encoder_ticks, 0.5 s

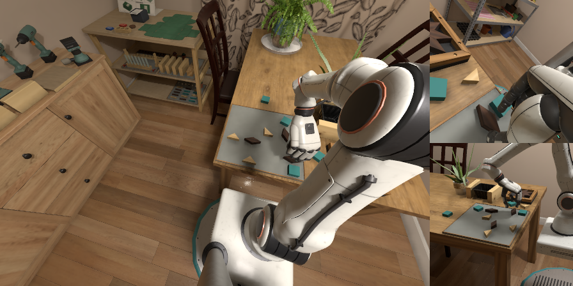R joints 3 12 114 -49 106 126, 410 -94 70, 0 0 -100, -92 -39 0, 23, tips 21 35 177, 22 98 179, 9 62 105, -14 57 94, -30 55 85. Torso joints 377. Base. Camera 7 175 668, 50 14 -85, 27 -96 0
2080,2186,3351,1492,3257,3476,23,21,35,177,22,98,179,9,62,105,-14,57,94,-30,55,85,377,0,0,2048

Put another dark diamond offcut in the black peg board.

2096,2206,3375,1511,3194,3505,23,21,35,177,22,97,178,9,62,105,-14,57,94,-30,55,85,377,0,0,2048
